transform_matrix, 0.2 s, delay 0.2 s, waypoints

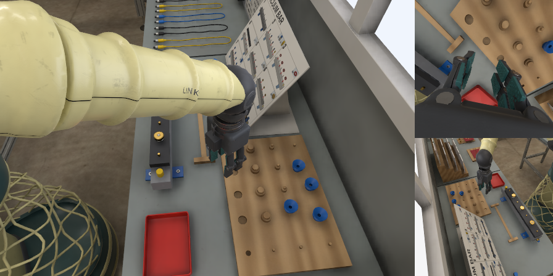R 701 -410 112, -1 1 -100, 8 -100 -1, 46. Camera 485 -692 668, 31 52 -80, 84 -54 -3
matrix: 0.997 0.079 -0.006 0.701 0.079 -0.997 0.013 -0.410 -0.004 -0.014 -1.000 0.112; gripper: 0.046

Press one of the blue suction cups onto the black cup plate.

matrix: 0.900 0.436 -0.006 0.750 0.436 -0.900 0.003 -0.496 -0.005 -0.005 -1.000 0.094
